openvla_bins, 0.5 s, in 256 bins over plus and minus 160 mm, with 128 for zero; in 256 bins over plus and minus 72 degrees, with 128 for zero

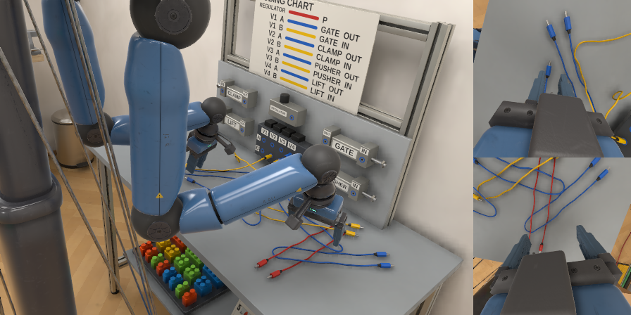R 181 167 926, 10 69 71, 86 30 -41, 94. L -132 26 1274, -30 71 64, 57 -40 72, 29. Base. Camera 702, 8 -88 -48

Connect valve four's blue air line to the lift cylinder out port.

128 128 128 128 128 128 255 122 151 138 126 125 132 79 128 128 128
